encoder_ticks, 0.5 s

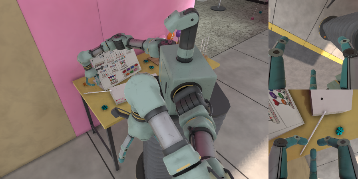R joints 80 49 -100 61 130 -99 -32, 517 -427 113, -21 7 -97, 27 96 1, 28, tips 0 -25 133, 17 10 133, -18 10 133. L joints 142 74 -94 133 -105 147 -82, 243 339 469, 0 0 -100, 0 -100 0, 142, tips 0 82 147, 71 -41 147, -71 -41 147. Torso joints 417. Base. Camera 275 654 988, -3 -75 -66, -100 8 -4
2961,2601,910,2744,3523,917,1680,28,0,-25,133,17,10,133,-18,10,133,3668,2892,974,3557,849,3718,1113,142,0,82,147,71,-41,147,-71,-41,147,417,0,0,2048

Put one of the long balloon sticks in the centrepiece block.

2950,2599,916,2709,3521,910,1644,17,0,-18,130,11,6,129,-11,6,129,3668,2892,974,3558,849,3718,1113,142,0,82,147,71,-41,147,-71,-41,147,417,0,0,2048
